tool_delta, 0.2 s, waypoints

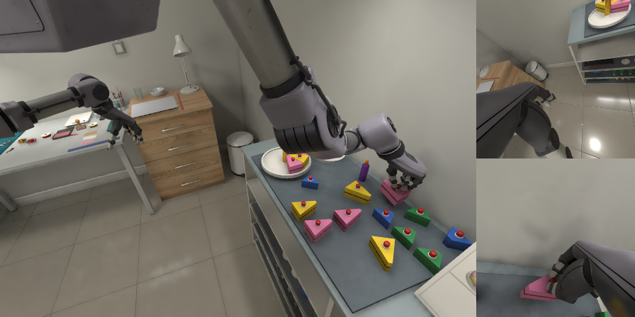R 436 521 513, 0 100 0, 98 0 -21, 5, tips 15 37 124, 21 58 126, 5 57 126, -12 41 57, -27 39 52. L -455 392 701, -19 94 -28, -49 -34 -81, 96, tips 15 12 123, 26 -105 124, 5 -106 125, -16 -106 122, -40 -102 103. Base. Camera 604, -6 58 81, 99 11 0

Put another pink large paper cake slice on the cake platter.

R504496458500500480495t501511497i500495498m500493497r500500500l500500500 L500500500
